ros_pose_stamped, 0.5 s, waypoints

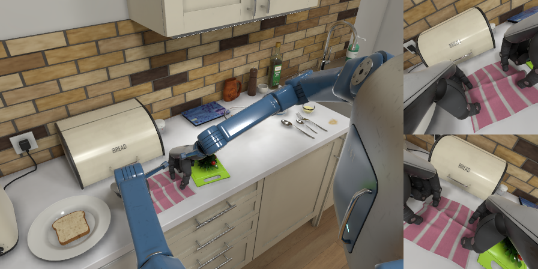R 641 -392 932, 16 18 -97, 74 -67 0, 30, tips 22 30 177, 21 99 179, 9 62 106, -14 57 94, -30 56 85. L 741 -280 931, -16 -16 -97, -74 67 1, 31, tips 22 -29 177, 22 -101 178, 9 -62 105, -14 -57 94, -31 -56 85. Camera 370 439 1765, 16 -80 -58, -98 -19 -2
right_pose: {position: {x: 0.6409, y: -0.3921, z: 0.9317}, orientation: {x: -0.908, y: -0.400, z: -0.109, w: 0.050}}
right_gripper: {position: 0.0297}
right_thumb: {thumb_x: 0.0219, thumb_y: 0.0295, thumb_z: 0.1772}
right_index: {index_x: 0.0215, index_y: 0.0995, index_z: 0.1786}
right_middle: {middle_x: 0.0092, middle_y: 0.0615, middle_z: 0.1056}
right_ring: {ring_x: -0.0138, ring_y: 0.0571, ring_z: 0.0942}
right_little: {little_x: -0.0304, little_y: 0.0556, little_z: 0.0847}
left_pose: {position: {x: 0.7407, y: -0.2797, z: 0.9310}, orientation: {x: 0.401, y: -0.909, z: 0.042, w: 0.108}}
left_gripper: {position: 0.0311}
left_thumb: {thumb_x: 0.0221, thumb_y: -0.0290, thumb_z: 0.1767}
left_index: {index_x: 0.0217, index_y: -0.1011, index_z: 0.1777}
left_middle: {middle_x: 0.0087, middle_y: -0.0618, middle_z: 0.1053}
left_ring: {ring_x: -0.0138, ring_y: -0.0570, ring_z: 0.0939}
left_little: {little_x: -0.0305, little_y: -0.0557, little_z: 0.0849}

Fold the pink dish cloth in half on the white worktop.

right_pose: {position: {x: 0.6400, y: -0.3924, z: 0.9256}, orientation: {x: -0.909, y: -0.400, z: -0.106, w: 0.052}}
right_gripper: {position: 0.0171}
right_thumb: {thumb_x: 0.0218, thumb_y: 0.0370, thumb_z: 0.1763}
right_index: {index_x: 0.0217, index_y: 0.0896, index_z: 0.1782}
right_middle: {middle_x: 0.0092, middle_y: 0.0616, middle_z: 0.1058}
right_ring: {ring_x: -0.0139, ring_y: 0.0578, ring_z: 0.0938}
right_little: {little_x: -0.0297, little_y: 0.0556, little_z: 0.0842}
left_pose: {position: {x: 0.7404, y: -0.2795, z: 0.9258}, orientation: {x: 0.401, y: -0.909, z: 0.042, w: 0.108}}
left_gripper: {position: 0.0203}
left_thumb: {thumb_x: 0.0212, thumb_y: -0.0364, thumb_z: 0.1761}
left_index: {index_x: 0.0214, index_y: -0.0948, index_z: 0.1778}
left_middle: {middle_x: 0.0086, middle_y: -0.0619, middle_z: 0.1049}
left_ring: {ring_x: -0.0139, ring_y: -0.0570, ring_z: 0.0931}
left_little: {little_x: -0.0302, little_y: -0.0557, little_z: 0.0853}
